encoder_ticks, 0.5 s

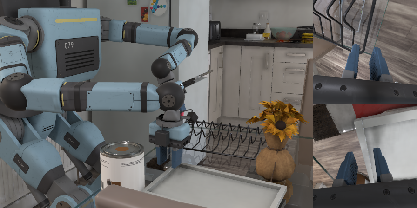R joints 65 43 -64 67 -107 91 -65, 723 -427 815, -2 5 -100, 100 -8 -3, 32. L joints 84 19 -101 104 55 -78 1, 568 16 832, 42 0 -91, -91 0 -42, 22. Torso joints 202. Camera 1114 -1322 1201, -42 88 -23, 90 43 0
2791,2533,1316,2812,834,3080,1311,32,3002,2268,895,3233,2679,1160,2063,22,202

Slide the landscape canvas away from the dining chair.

2775,2526,1311,2798,827,3056,1305,32,3002,2268,895,3233,2679,1160,2063,22,202
